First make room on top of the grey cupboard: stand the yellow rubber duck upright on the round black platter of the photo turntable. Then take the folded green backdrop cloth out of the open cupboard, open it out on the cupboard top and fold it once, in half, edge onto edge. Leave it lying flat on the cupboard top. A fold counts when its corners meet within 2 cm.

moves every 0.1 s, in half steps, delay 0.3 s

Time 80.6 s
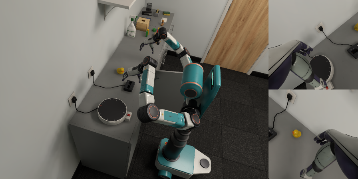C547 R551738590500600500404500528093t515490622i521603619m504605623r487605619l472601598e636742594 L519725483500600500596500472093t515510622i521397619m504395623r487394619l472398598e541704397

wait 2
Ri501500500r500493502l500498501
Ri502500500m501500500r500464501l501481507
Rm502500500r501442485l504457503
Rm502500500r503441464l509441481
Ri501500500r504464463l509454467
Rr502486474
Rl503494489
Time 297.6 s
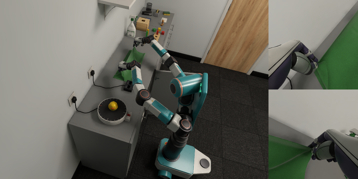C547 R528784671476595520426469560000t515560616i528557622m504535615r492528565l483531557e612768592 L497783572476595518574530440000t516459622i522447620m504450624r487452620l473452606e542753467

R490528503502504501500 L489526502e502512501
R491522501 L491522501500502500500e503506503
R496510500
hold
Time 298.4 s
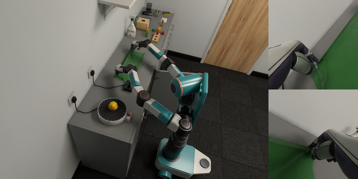C547 R523795673476595522429468563000t515560616i528557622m504535615r492528565l483531557e607771590 L491794573477595520573531438000t516459622i522447620m504450624r487452620l473452606e543759469

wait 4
R497500501499502502500t505521484i492482493m499496497r500501499l500500502 L496502500501502503500t506462475i497520490m501513492r500498500l499498501
R495502502501504503500t502501497i495493498m501511504r499501504l501499504 L491506501503502503500t502481489i499506497m500498498r500494500l498490502
R493504502503504503500t501475505i498506500m502525507r499501506l500500509 L489508502503502503500t500506498i500489502m500485499r499481500l498483502
R493504502t500467506i500511501m503534508r499502511l499502512 L489508502t499517500i499485502m500482499r500481500l500483501
R493502502501502503500t501461507i499514501m502532509l499502509 L492508505501502503500t499520501i498483502m500484499
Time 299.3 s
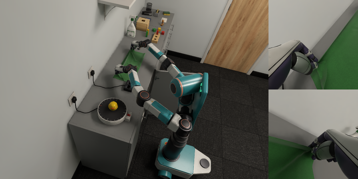C547 R522794673476595522430468563000t514560616i526558622m504535615r492529565l483531557e607771590 L491794574476595520572532438000t516459622i522447621m504450624r487452620l473452606e543759469

R489502500501502503500t500459507i497512501m501525508 L492506505503502503500t499513502i499491501m500493500r501494500l502495500
R490504503501504503500t499486501i499503500m500509501r500501502l500501502 L492504505t500504500i500497500m500498500l501495500
R490502505501504503500t500501500i500499500m500503501l500501502 L492504505501502503500i500501500
R490500505502504501500t500507500 L492504505501502503500t500499500i500501500
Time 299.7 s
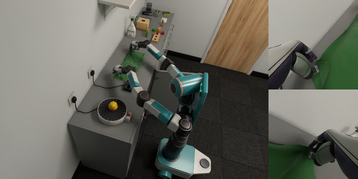C547 R521795674474594523432465564015t516535621i525568623m507561621r491531576l482532568e605772589 L488796574474594522571534438025t515472621i521432623m504431623r487432620l471433608e544761470

R490500503502502501500t500505500 L490502505
R495500502502502501500 L495502502502500501500
hold
hold
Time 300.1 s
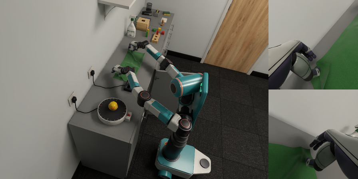C547 R518796675474593525434464566033t515523622i524571623m507570623r491532578l482533570e602771588 L486797576473593524569536437031t515476622i521430623m504429623r488430620l472428608e545763472

hold
R504478500 L504478501500502500500
R508458497500502500500 L507456503500504500500
R516448493498508499500 L516446498500506500500
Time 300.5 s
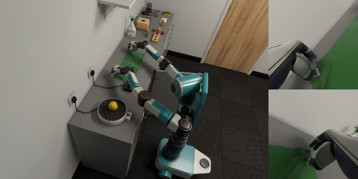C547 R517796675474593526435463566030t515525622i524570623m507570623r491532579l481533570e600771587 L485797576473593524569537438031t515475622i521430623m504429623r488430620l472428608e546763472

R525448490497512497500 L526446495500508500500
R535446488495516496500e540484518 L536444490500512500500
R542446484493518495500 L544442487498514499500
R540454485493518495500 L539450487499514497500e483468472
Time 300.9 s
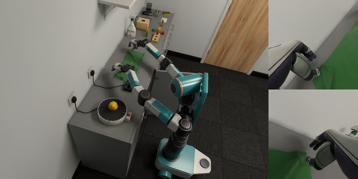C547 R519789675475593526436464568030t515525622i524570623m507570623r491532579l481533570e603769588 L487790576473593525567537436030t515475622i521430623m504429623r488430620l472428608e545760471

R528464489495514496500 L531462493499510497500
R516482493 L517480496
R507494498 L505494498500502500500
L500500500500502500500
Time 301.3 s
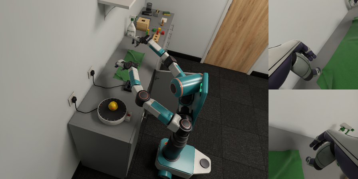C547 R528778672481595525445469577030t515525622i524570623m507570623r491532579l481533570e611765592 L495778574476593527561536429030t515475622i521430623m504429623r488430620l472428608e540753464

L500500500
hold
L503502499500498500500t500502500i500498500m500499500r500498500l500498500
L503514499503494503500t500505500i500495500m500495500r500494500l500494499
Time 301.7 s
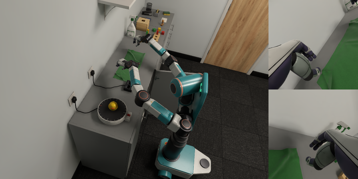C547 R530776671483595525447470579030t515525622i524570623m507570623r491532579l481533570e612765592 L497776574477594527559535428030t515475622i521430623m504429623r488430620l472428608e540752463

L504528500507488505500t500508500i500492500m500492500r500491500l500492499
L504536500508484507500t500510500i500490500m500490500r500490500l500491498
L505536498508482507500t500511500i500489500m500489500r500490500l500491498
L505536498508482507500t500511500i500489500m500489500r500489500l500491498
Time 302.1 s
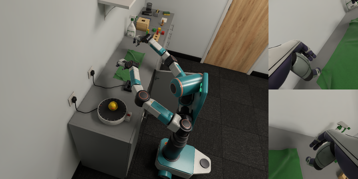C547 R529776671483595525447470579030t515525622i524570623m507570623r491532579l481533570e612765592 L497777574476593527560537429034t515477622i521428623m504428623r488427620l472425608e539752462

L503536499506484507500t500509500m500492500l500493498
L502534501504488506500t500505500e503514508
L500530500503492503500i500499500l500498499
L499524497
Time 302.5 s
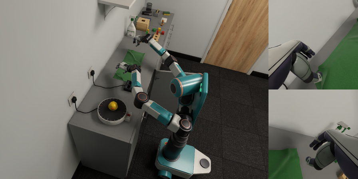C547 R529776671483595525447470579030t515525622i524570623m507570623r491532579l481533570e612765592 L498785574467590529567544440061t515490622i521414623m504414623r488414620l472414605e538757462

R501496498500502500500 L496522499502498501500
L490516498
L486510497
R500500500 L484504496
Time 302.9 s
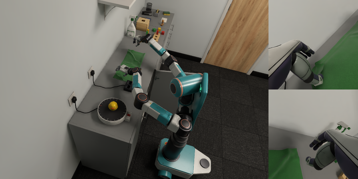C547 R529776671483595525447470579030t515525622i524570623m507570623r491532579l481533570e612765592 L498792574463588529569547446069t515495622i521411623m504410623r488410620l472410604e539760463

L484500498
L484498498
L488498498
L493498497
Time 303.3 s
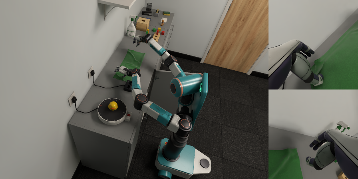C547 R529776671483595525447470580030t515525622i524570623m507570623r491532579l481533570e612765592 L495795573463588530570548446069t515495622i521411623m504410623r488410620l472410604e538762463

L496498499
L500498500
hold
hold
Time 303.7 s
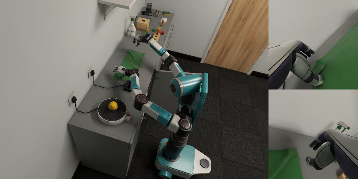C547 R529776671483595525447470579030t515525622i524570623m507570623r491532579l481533570e612765592 L492795573463588530570548446069t515495622i521411623m504410623r488410620l472410604e538763463

L500498500
L493498502
L485498505
L481498505499500502500
L481496505
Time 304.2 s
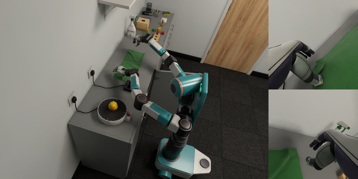C547 R529776671483595525447470580030t515525622i524570623m507570623r491532579l481533570e612765592 L492795573463588530570548446069t515495622i521411623m504410623r488410620l472410604e539763463

L480496503
L480496503
L480496501
L479496498
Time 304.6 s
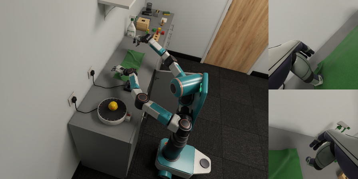C547 R529776671483595525447470580030t515525622i524570623m507570623r491532579l481533570e612765592 L487794574462588529569548446069t515495622i521411623m504410623r488410620l472410604e540763465

L480496497
L481496495
L481498495
L481498493
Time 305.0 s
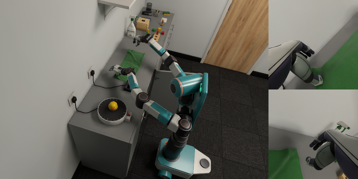C547 R529776671483595525447470580030t515525622i524570623m507570623r491532579l481533570e612765592 L482794574462588529569548446069t515495622i521411623m504410623r488410620l472410604e542764467

L482498491
L481498488
L480498490
L482498491e500494500
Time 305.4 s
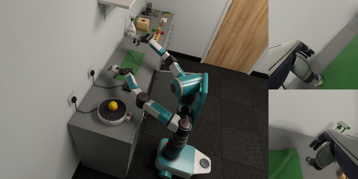C547 R529776671483595525447470580030t515525622i524570623m507570623r491532579l481533570e612765592 L478794573462588529569548446069t515495622i521411623m504410623r488410620l472410604e542764468

L491498495
hold
hold
R509496505500496500500t500499500i500501500m500502500 L503478499
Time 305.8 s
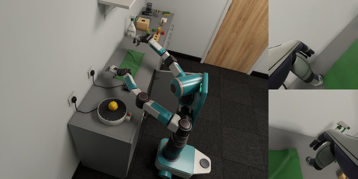C547 R529776671483595525447470580030t515525622i524570623m507570623r491532579l481533570e612765592 L474794571462588529569548446069t515495622i521411623m504410623r488410620l472410604e542764468

R517492513500492500500t500495500i500505500m500505500 L505454498
R527488519500490500500t500492500i500508500m500508500 L516444491499504497500
R532490523500488500500t500489500i500510500m500510500 L528446483495506496500
R538488530500484500500t500489500i500511500m500511500 L546450469494510493500
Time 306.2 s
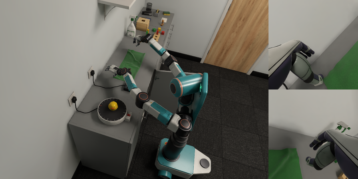C547 R530776672483595524446470578032t515524622i524571623m507571623r491532579l481533570e612765592 L474791571462588529569548446069t515495622i521411623m504410623r488410620l472410604e542763468

R547486535500482500500t500489500i500511500m500511500 L565454459491514490500e465460429
R551484535500482500500t500492500i500508500m500508500 L572454453491516490500e470456433
R548486536500484500500t500495500 L571458454491516490500e478462440
R536490529500488500500 L554470465491512490500e488474459
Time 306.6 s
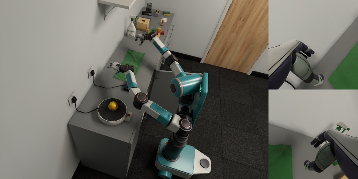C547 R537774677481596522439470573054t515513622i524582623m507582623r491532579l481533570e614762592 L481781567466589529568545442069t515495622i521411623m504410623r488410620l472410604e537756460

R523494513501490498500e466438478 L535480477495508492500e494482476
Re480460486 L518490488
R504498501 L508496497498502499500
hold
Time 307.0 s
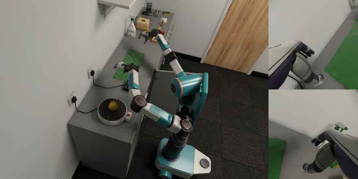C547 R547771684478596519430471565069t515505622i524590623m507590623r491532579l481533570e610753590 L496772558476593526563536431070t515495622i521411623m504410623r488410620l472410604e532748447

hold
hold
L501498498
E507501
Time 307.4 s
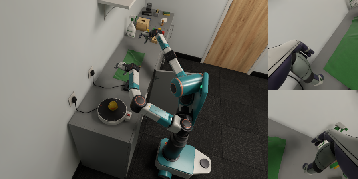C547 R548771685478596519429471564070t515505622i524590623m507590623r491532579l481533570e607748588 L497771557477594525563534430070t515495622i521411623m504410623r488410620l472410604e532746445

E529502
E561505
E595507
E620509
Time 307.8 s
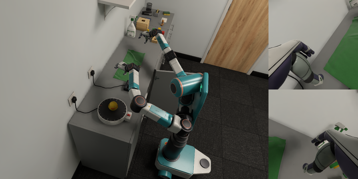C547 R548771685478596519429471564070t515505622i524590623m507590623r491532579l481533570e607748588 L497771557477594525563534430070t515495622i521411623m504410623r488410620l472410604e532746445

E634510
E634510
E619509
E592507
